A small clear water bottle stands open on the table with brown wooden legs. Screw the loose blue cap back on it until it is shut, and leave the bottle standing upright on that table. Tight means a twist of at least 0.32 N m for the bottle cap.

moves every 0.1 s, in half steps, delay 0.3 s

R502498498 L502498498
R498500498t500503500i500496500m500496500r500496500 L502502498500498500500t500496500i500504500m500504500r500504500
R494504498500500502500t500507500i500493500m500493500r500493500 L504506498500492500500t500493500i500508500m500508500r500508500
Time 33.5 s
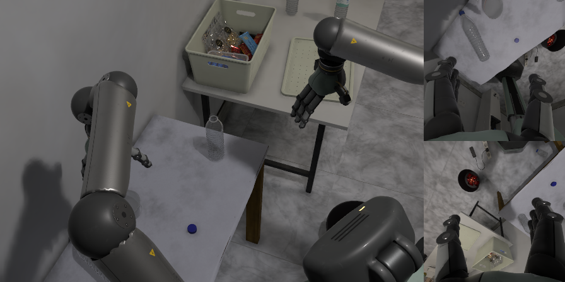C550 R562719455500600500408500461126t500425645i523574647m500574647r477574647e612648398 L431712401500600500592500539126t500576645i523426647m500426647r477426647e451645328

R484512499500500504500t500510500i500490500m500490500r500490500e492504505 L508512501500484500500t500490500i500510500m500510500r500510500e499504506
R474518500498500506500t500505501i500499500m500499500r500499500 L514520505500476500500t500489500i500510500m500510500r500510500e499504506
R460526499495500510500t500517503i500493502m500493502r500493502 L519528510500466500500t500490500i500510500m500510500r500510500e495508508
R446532499495500514500t500499499i500499499m500499499r500499499 L521536512500454500500t500492500i500511500m500511500r500511500e487516511
R434538496493502517500t500500498i500497499m500497499r500497499 L525546514500442500500t500494500i500511500m500511500r500511500
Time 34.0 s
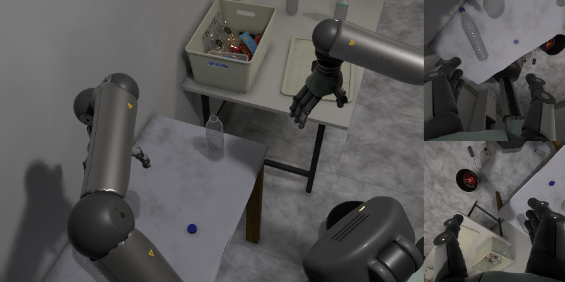C550 R559721455498600499408498461115t500432646i523565647m500565647r477565647e612649399 L432714401500600500588500547115t500568645i523435647m500435647r477435647e451645328

R427540488488506523500t500500499i500500499m500500499r500500499 L529556516502434500500t500494500i500511500m500511500r500511500e477528516
R416536477483510531500t500519502i500491502m500491502r500491502 L533564519502426500500t500494500i500511500m500511500r500511500e480530518
R407528466477514536500t500499500i500499500m500499500r500499500 L537566517500420500500t500493499i500511500m500511500r500511500
R401512456468522545500i500501500m500501500r500501500 L537568519500418500500t500492499i500511500m500511500r500512500
R400494445459532553500t500491498 L534572521502416500500t500491500i500505500m500505500r500505500
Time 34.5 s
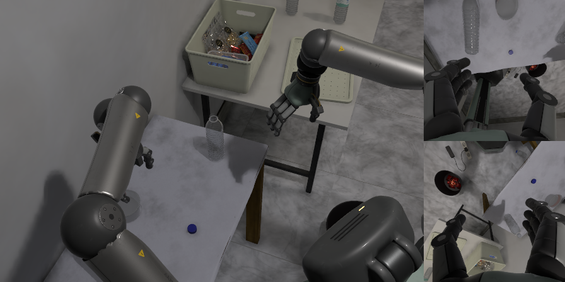C550 R541731454482598491408480465109t500436646i523563647m500563647r477563647e610657406 L438727406500600500554500584089t500557646i523451647m500451647r477451647e447649330

R416476451449542554500t500495498i500503499m500503499r500503499 L534572521502416500500t500490500i500505500m500505500r500505500
R433460462439552557500e586628525 L539574519500416500500t500490500i500504500m500504500r500503500
R451464488431560556500e587638511 L537576517500414500500t500490500
R468480519429562552500 L535574515502414500500t500497500i500503500m500503500r500504500
R478512550430560546500 L531574515502414500500t500486498i500509499m500509499r500509499
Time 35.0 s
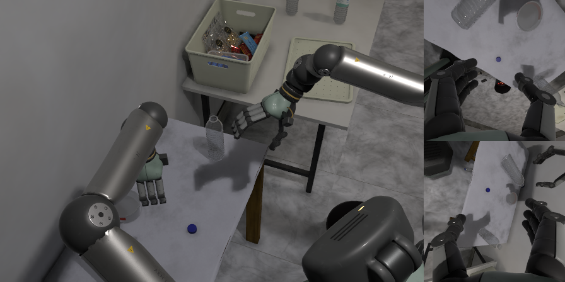C550 R515730441438573471423437507109t500436645i523562647m500562647r477562647e622680417 L448747412500600500478500598067t500546645i523462647m500462647r477462647e440661337

R484546571434558541500 L529572514502418500500t500498500i500500499m500500499r500501500e501550536
R489572579441552533500 L529574514500418498500t500495499i500501499m500501499r500501499e505550537
R495584578451544528500 L527572514500416498500t500502500i500496500m500496500r500496500
R498592574460538523500 L525572514502416500500
R498596570466534519500 L523574514502420500500
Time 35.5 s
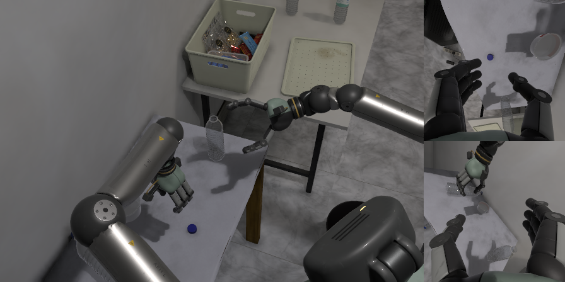C550 R506733453404524487475443579110t500436645i523563647m500563647r477563647e640715417 L457768417499600500415500552050t500536645i523468646m500468646r477468647e438676347

R498596566471530516500 L519572510500422500500
R501596562473528514500e463566491 L514566505500426500500
R501590554477524512500e463558491 L512558503502436500500
R504582545481522510500e461556489 L510552503502444500500
R505576539481520508500e461552487 L506546501502450500500
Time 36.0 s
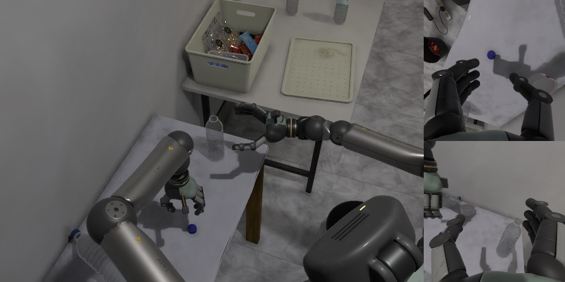C550 R506758474401506514512473596110t500436645i523563647m500563647r477563647e636738413 L463788421500600499402500478054t500537645i523465646m500465646r477465646e439692355

R503564534485516509500e461542489 L506538501502458500500
R504558526487514507500 L504534500500466500500
R504548522490512505500 L500526500500474500500
R504536518492510503500 L500516498500482500500
R503530514494508503500 L500510498500488500500
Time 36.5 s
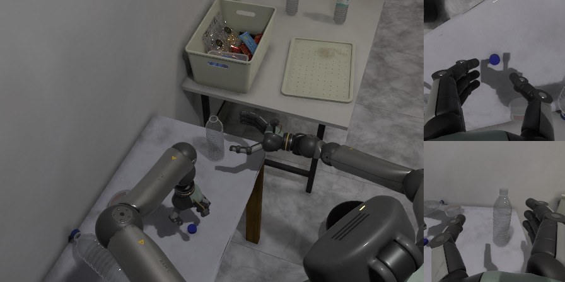C550 R507779486405501530530493595110t500436645i523563647m500563647r477563647e627752410 L465802423500600500424500435054t500537645i523465646m500465646r477465646e440703358

R501520510496506502500 L500504498
R502512504498504500500
R502504500
hold
hold
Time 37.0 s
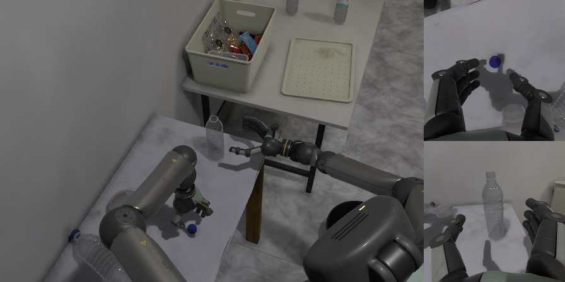C550 R508788492407500537537500593110t500436645i523563647m500563647r477563647e621758408 L465806423500600499433499426054t500537645i523465646m500465646r477465646e441707359

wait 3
R500494496 L500496496
hold
L500498496
hold
hold
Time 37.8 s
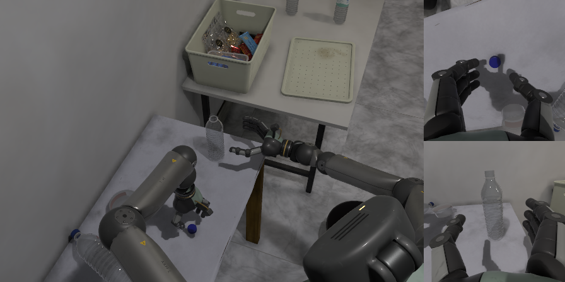C550 R508789492407500538538500593110t500436645i523563647m500563647r477563647e621759408 L465805423500600499432499426054t500537645i523465646m500465646r477465646e441707359

R490498501t500505500i500498500m500498500r500498500 L500510498t500498500i500502500m500502500r500502500
R478496504t500507500i500495500m500495500r500495500 L500524498t500497500i500501500m500501500r500501500
R459498511i500495500m500495500r500495500 L500542496t500487498i500506499m500506499r500506499
R446500518t500503500i500495500m500495500r500495500 L500550496t500498500i500502500m500502500r500502500e511528507
R442500519i500495500m500495500r500495500 L500550496t500492499i500504500m500504500r500505500e509524507
R444498517t500501500e419492509 L500540496t500504501i500500501m500500501r500499501e509522507
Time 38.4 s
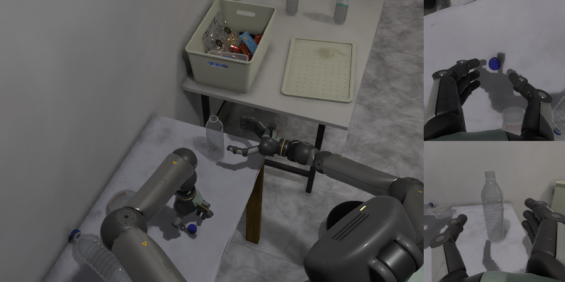C550 R505788493407500537537500593102t500440645i523560646m500560646r477560646e619759408 L465809423500600499433499426052t500535645i523466646m500466646r477466646e441709359

R453500514t500502500e417486503 L500526496t500503501
R463494513t500499500e426482500 L500510498
R475502506t500505501i500496501m500496501r500496501e444492499 L500508496
R486496505t500501500i500499500m500499500r500499500e462494499
R494496501t500503500i500498500m500498500r500498500e476496500
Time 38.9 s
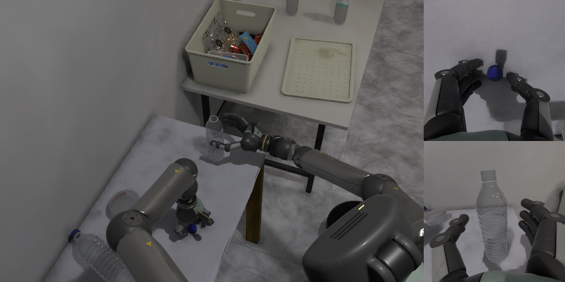C550 R490789498407500537537500593095t500442645i523555646m500555646r477555646e600757410 L465820422500600499432499426046t500532645i523468647m500468647r477468647e443714360

Rt500501500i500501500m500501500r500501500e484496501
hold
R502496496
hold
Rt500502500i500499500m500499500r500499500 Lt500498500i500502500m500502500r500502500
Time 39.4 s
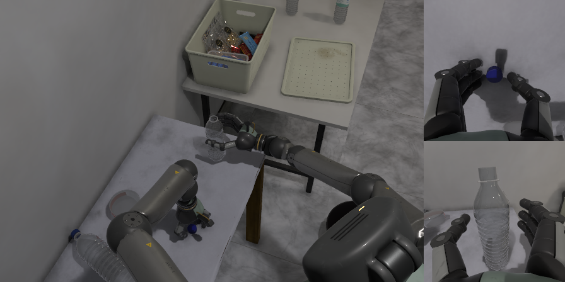C550 R487789499407500537537500593090t500445645i523553647m500553647r477553647e593756410 L465821422500600500432499426047t500533645i523468647m500468647r477468647e443715360

R502498498t500505500i500495500m500495500r500495500 L502502498t500495500i500505500m500505500r500506500
Rt500509500i500492500m500492500r500492500 Lt500491500i500509500m500509500r500509500
R502496498t500511500i500489500m500489500r500489500 L500502498t500489500i500511500m500511500r500511500
Ri500489500m500489500r500489500 L498502498500498500500t500497500i500502500m500502500r500502500
Rt500506500i500488500m500488500r500488500 Lt500491498i500505499m500505499r500505499
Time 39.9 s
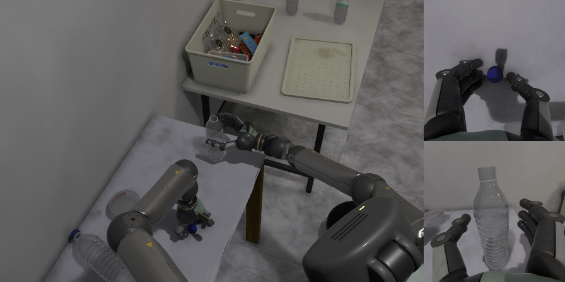C550 R487789499407500537537500593087t500447645i523551647m500551647r477551647e593756410 L465821423500600500432500426043t500531645i523471647m500471647r477470647e443715360

Rt500505500i500488500m500488500r500488500 Lt500485495i500508498m500508498r500508498
Rt500506500i500488500m500488500r500488500 L500496496500496500500t500481493i500511497m500511497r500511497
Rt500507500i500495500m500495500r500495500 L500486496500492500500t500485494m500511497
Rt500500499i500495500m500499500r500495500 L500470496500484500500i500506499m500515496r500506499
R502494496t500506499i500498499m500497499r500497499 L502452498500474502500t500489497m500518495
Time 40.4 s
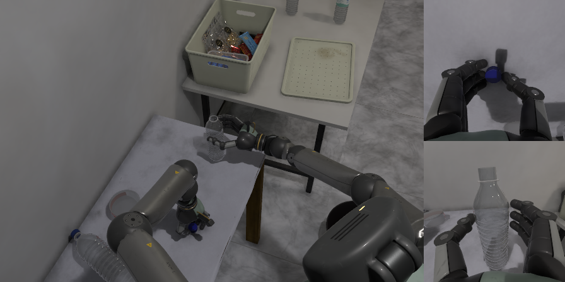C550 R487789500407500537537500593060t500457645i523535647m500535647r477535647e593756410 L465821423500600500433500425026t500520644i523481646m500477647r477481646e443715360

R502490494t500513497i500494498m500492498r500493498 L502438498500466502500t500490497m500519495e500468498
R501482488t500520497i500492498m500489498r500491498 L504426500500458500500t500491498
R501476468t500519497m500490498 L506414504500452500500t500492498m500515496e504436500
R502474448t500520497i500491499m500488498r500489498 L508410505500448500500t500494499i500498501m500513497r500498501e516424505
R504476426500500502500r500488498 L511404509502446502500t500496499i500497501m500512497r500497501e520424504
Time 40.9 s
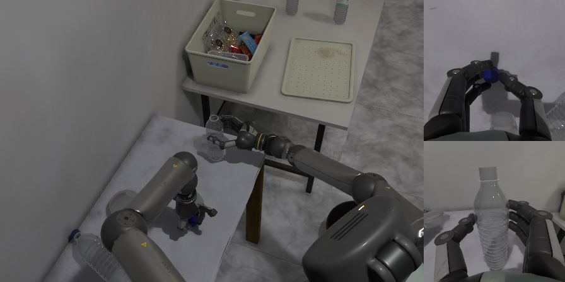C550 R487788499407500537537500593054t500459645i523529646m500532646r477531646e593756411 L465809423499600500453500412025t500517643i523489644m500474647r477488644e441711359

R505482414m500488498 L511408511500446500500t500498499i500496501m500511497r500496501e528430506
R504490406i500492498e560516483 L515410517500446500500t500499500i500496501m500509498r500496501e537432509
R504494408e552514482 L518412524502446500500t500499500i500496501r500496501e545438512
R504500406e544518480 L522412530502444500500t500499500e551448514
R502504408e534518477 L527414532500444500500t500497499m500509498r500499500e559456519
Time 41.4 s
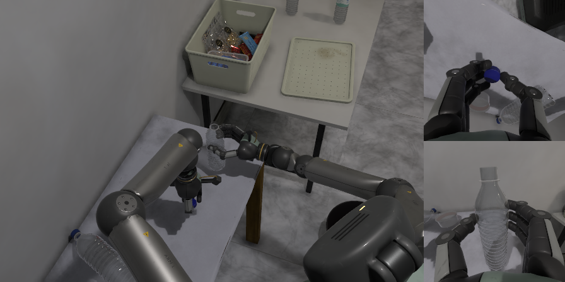C550 R488783482407500538538500593051t500462645i523527646m500530646r477530646e611760409 L467785426499600501500501400025t500519644i523486645m500476647r477486645e444691358

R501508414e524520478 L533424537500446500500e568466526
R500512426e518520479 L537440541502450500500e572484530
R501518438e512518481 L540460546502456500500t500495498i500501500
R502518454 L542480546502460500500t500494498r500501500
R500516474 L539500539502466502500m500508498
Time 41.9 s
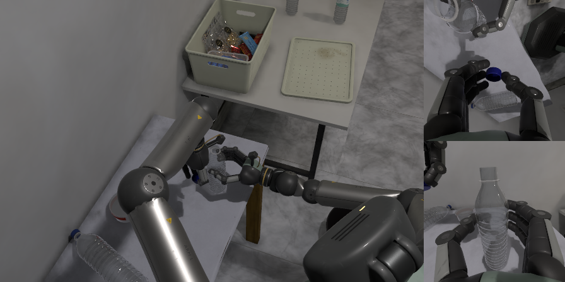C550 R489784458407500538538500593051t500462645i523527646m500530646r477529646e623764403 L475763435498600501550502413026t500521645i523483646m500478647r477483646e457677362

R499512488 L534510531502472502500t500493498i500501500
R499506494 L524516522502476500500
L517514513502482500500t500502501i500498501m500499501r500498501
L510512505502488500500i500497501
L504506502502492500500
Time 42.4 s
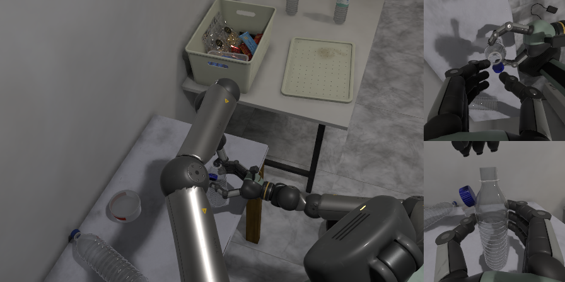C550 R489789450407500538538500593050t500462645i523527646m500530646r477529646e625768399 L485761447497600502576503435015t500517644i523484646m500484646r477484646e476681371

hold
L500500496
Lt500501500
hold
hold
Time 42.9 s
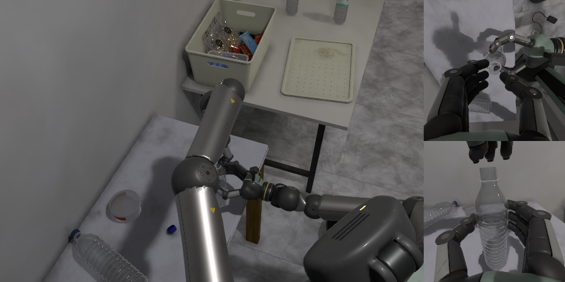C550 R489789450407500538538500593050t500462645i523527646m500530646r477529646e625768399 L487763449497600502581504442019t500519645i523482647m500482647r477482646e481684373

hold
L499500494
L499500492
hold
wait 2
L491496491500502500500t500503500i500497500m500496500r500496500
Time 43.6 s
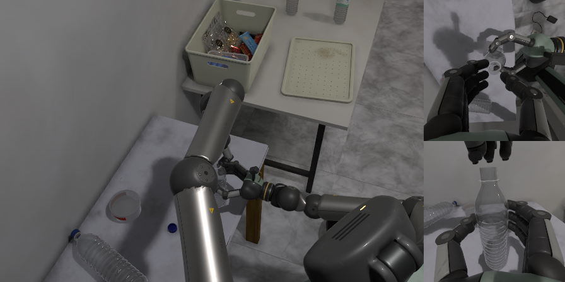C550 R489789450407500538538500593050t500462645i523527646m500530646r477529646e625768399 L487763449497600502581504442020t500520645i523482647m500482647r477482646e480684373

L479494484500504500500t500507500i500493500m500493500r500493500
L464490475500508498500t500510500i500490500m500490500r500490500
L449490466498512498500t500512500i500489500m500489500r500489500
L430500454498518500500t500512500i500488500m500488500r500488500
L416514445498522500500t500509500e415488461
L413532440498524498500e411498456
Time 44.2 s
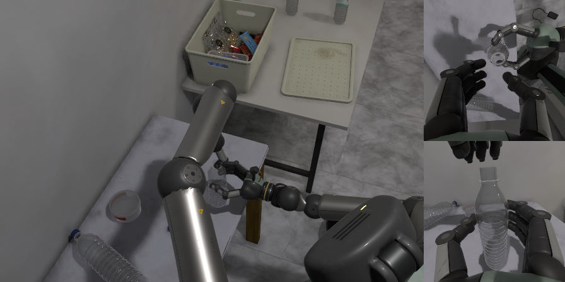C550 R489789450407500538538500593050t500462645i523527646m500530646r477529646e625768399 L482762446498600502579503438034t500526645i523475647m500475647r477475646e474682371

L419548443498524498500e421514461
L426566450498524500500e433526466
L438578455500524500500e444532473
L451588462498524498500e457542482
L462594469498522498500e467556491
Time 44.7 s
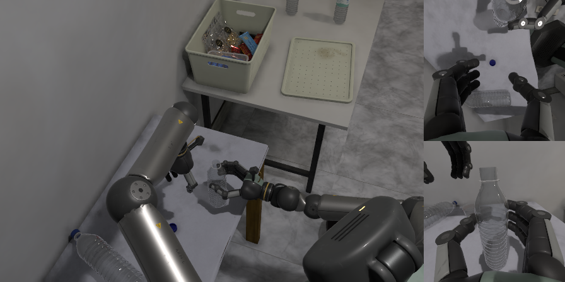C550 R489789450407500538538500593050t500462645i523527646m500530646r477529646e625768399 L460770431499600501564502423054t500536645i523465647m500465647r477465646e451681360

L474588480500520500500e476562498
L483578487500518500500
L489564491500514500500
L496550496500510500500
L500532498500508500500
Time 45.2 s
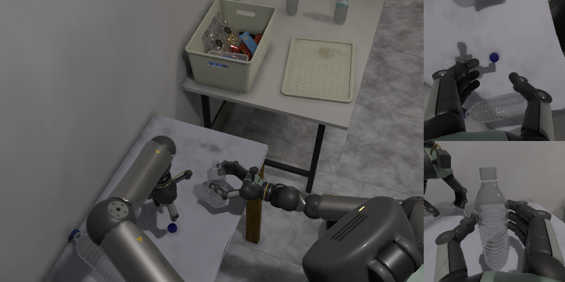C550 R489789450407500538538500593050t500462645i523527646m500530646r477529646e625768399 L449795424500600500546500411054t500536645i523465647m500465647r477465646e439693355

L502518498
hold
L500500496
L500498496
hold
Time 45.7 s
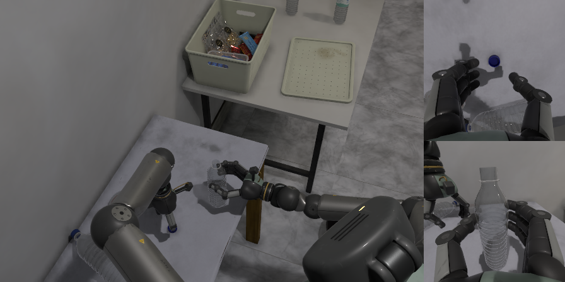C550 R489789450407500538538500593050t500462645i523527646m500530646r477529646e625768399 L448806423500600499539499408054t500536645i523465647m500465647r477465646e439700356

hold
hold
L502498500
L504498500
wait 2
L500498498
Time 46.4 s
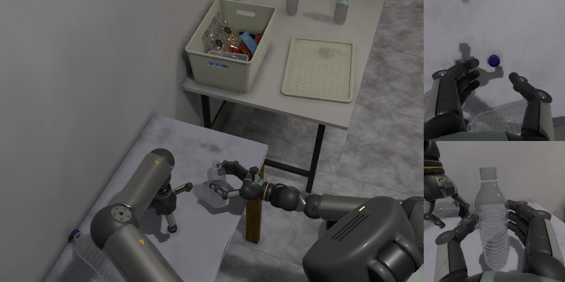C550 R489789450407500538538500593050t500462645i523527646m500530646r477529646e625768399 L448806423500600500539500408054t500536645i523465647m500465647r477465646e439700356

hold
Lt500503501i500496501m500498501r500496501
Lt500512503i500484501m500489502r500482502
Lt500523503i500455496m500475502r500461499
Lt500532501i500441485m500467500r500446488
Lt500530498i500454485m500471498r500451482
Li500476487m500483497r500475488
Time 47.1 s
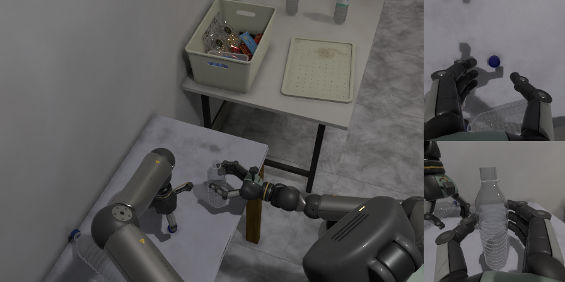C550 R489789450407500538538500593050t500462645i523527646m500530646r477529646e625768399 L448806423500600499539500408065t500542647i523456648m500459648r477455648e439701357

Lt500511497i500488491r500488491
Lr500493494
hold
L500500498t500498499m500503500
L502502498t500494499m500507500
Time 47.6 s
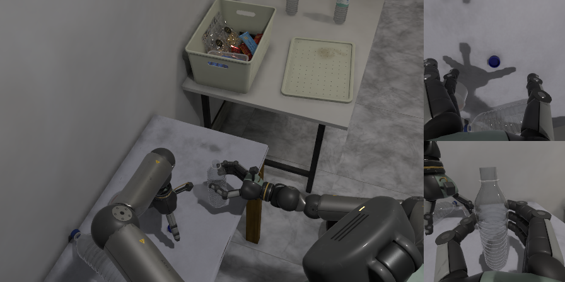C550 R489789450407500538538500593050t500462645i523527646m500530646r477529646e625768399 L448806423500600500539500408126t500573646i523402633m500427647r477404635e439701357

L502508498t500491500m500509500
L502516498t500490499m500510499
L502524498t500490500m500510500
L504530498t500492500m500511500e499534506
L504532496t500493500m500511500
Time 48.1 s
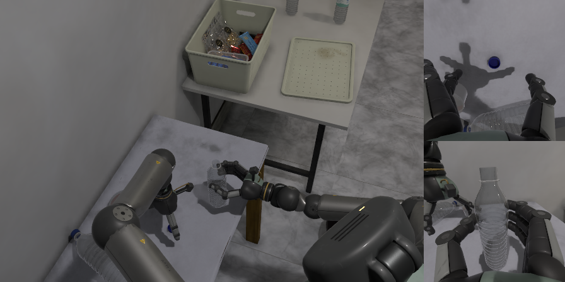C550 R489789450407500538538500593050t500462645i523527646m500530646r477529646e625768399 L448807423500600499539499408116t500568645i523397629m500435647r477398629e439701357

L501530494t500494500m500511500
L500526496t500494500m500511500
L502524498t500493499m500511500
L502520498t500492499m500512500
L502514498t500491500m500512500
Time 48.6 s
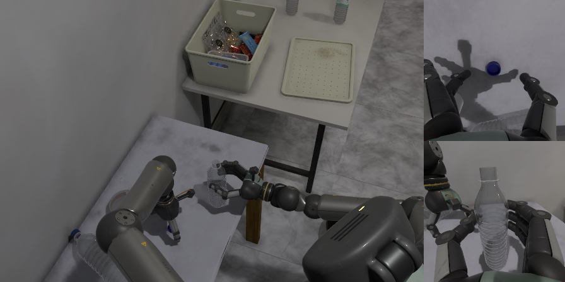C550 R489789450407500538538500593050t500462645i523527646m500530646r477529646e625768399 L448816423500600499539499408089t500557646i523397629m500450647r477398629e440708358

L502510496t500491500m500511500
L500506496t500491500m500505500
L500502496t500491500m500504500
L500500498t500491500
Lt500490500
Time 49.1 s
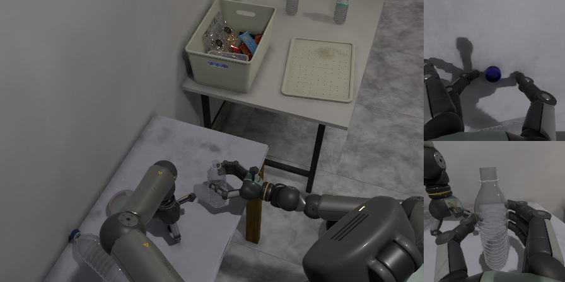C550 R489789450407500538538500593050t500462645i523527646m500530646r477529646e625768399 L449820423500600499539499408063t500547645i523397629m500467647r477398629e440712358

Lt500499499m500504499
Lt500496499i500502501m500509498r500502502
L500500498t500493498i500506505m500517496r500505504
L498502500t500490499i500506505m500517496r500506505
L496504500t500500501i500497498m500497502r500498498
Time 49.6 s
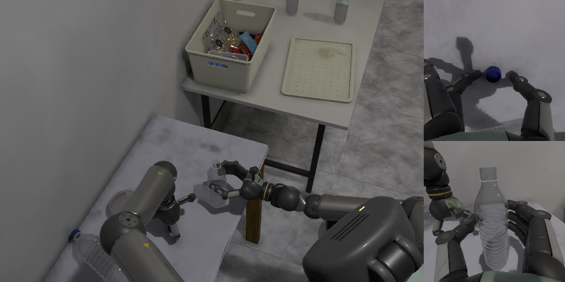C550 R489789450407500538538500593050t500462645i523527646m500530646r477529646e625768399 L449821423500600500539500408050t500537645i523397629m500470646r477398629e440712358

Lt500499501m500495503
L498502498t500497501m500497503
Lt500493500
Lt500489500
Lt500497499i500501501m500505499r500500501
